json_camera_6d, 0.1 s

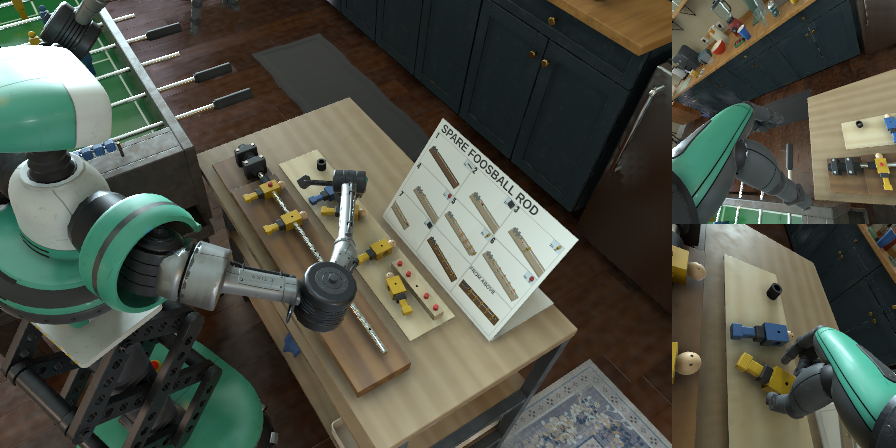R 20 -47 1431, 0 64 77, 6 -77 64, 27, tips 15 18 125, 15 76 126, 6 43 74, -10 40 66, -21 39 60. L -253 -432 1172, 1 64 77, -60 62 -51, 96, tips 15 12 123, 21 -106 124, 4 -106 125, -13 -107 122, -28 -104 102. Base. Camera 1890, 0 -64 -77
{"right": {"position": [0.020, -0.047, 1.431], "rotation": [-0.998, -0.042, 0.036, 0.056, -0.767, 0.639], "gripper": 0.027, "thumb": [0.015, 0.018, 0.125], "index": [0.015, 0.076, 0.126], "middle": [0.006, 0.043, 0.074], "ring": [-0.010, 0.040, 0.066], "little": [-0.021, 0.039, 0.060]}, "left": {"position": [-0.253, -0.432, 1.172], "rotation": [0.800, 0.458, -0.388, -0.600, 0.616, -0.510], "gripper": 0.096, "thumb": [0.015, 0.012, 0.123], "index": [0.021, -0.106, 0.124], "middle": [0.004, -0.106, 0.125], "ring": [-0.013, -0.107, 0.122], "little": [-0.028, -0.104, 0.102]}, "base": [0.000, 0.000, 0.000]}

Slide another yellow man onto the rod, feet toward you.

{"right": {"position": [0.020, -0.037, 1.440], "rotation": [-0.998, -0.049, 0.042, 0.064, -0.766, 0.640], "gripper": 0.027, "thumb": [0.015, 0.018, 0.125], "index": [0.015, 0.077, 0.126], "middle": [0.006, 0.043, 0.074], "ring": [-0.010, 0.040, 0.065], "little": [-0.021, 0.039, 0.060]}, "left": {"position": [-0.253, -0.432, 1.172], "rotation": [0.800, 0.458, -0.388, -0.600, 0.617, -0.509], "gripper": 0.096, "thumb": [0.015, 0.012, 0.123], "index": [0.021, -0.106, 0.124], "middle": [0.004, -0.106, 0.125], "ring": [-0.013, -0.107, 0.122], "little": [-0.028, -0.104, 0.102]}, "base": [0.000, 0.000, 0.000]}
